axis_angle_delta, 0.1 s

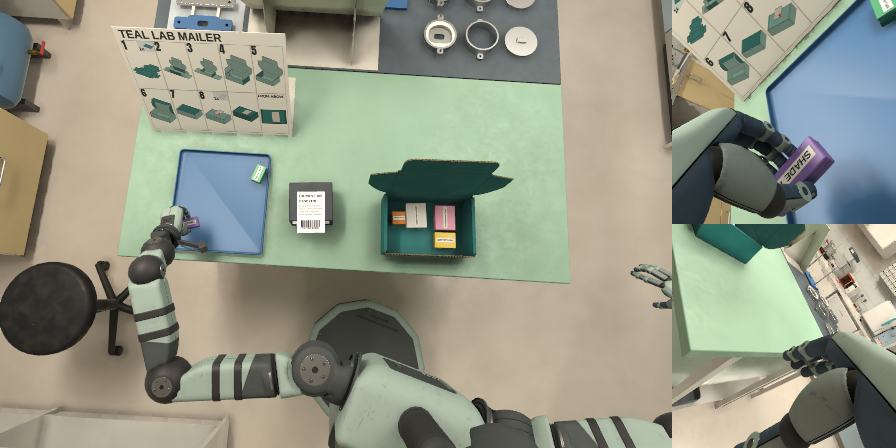R 514 -502 994, 10 14 -98, 57 80 17, 81, tips 12 -10 103, 18 88 105, 3 90 106, -11 90 102. L 263 667 936, 1 0 -100, -84 -54 -1, 24, tips 13 -19 105, 18 -55 105, 3 -56 105, -11 -55 102. Base. Camera 224 238 1964, 17 5 -98, 35 -94 1

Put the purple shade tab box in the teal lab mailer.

right position: 0.0 0.0 0.0; thumb: 0.0 0.0 0.0; index: 0.0 0.1 0.0; middle: 0.0 0.0 0.0
left position: 1.8 -5.3 1.8; rotation: -0.01 -0.08 -1.00 12.5; gripper: 0.9; thumb: 0.0 -1.3 -0.3; index: 0.0 0.6 -0.1; middle: 0.0 0.3 -0.1; ring: 0.0 0.2 -0.1
base: 0.0 0.0 0.0
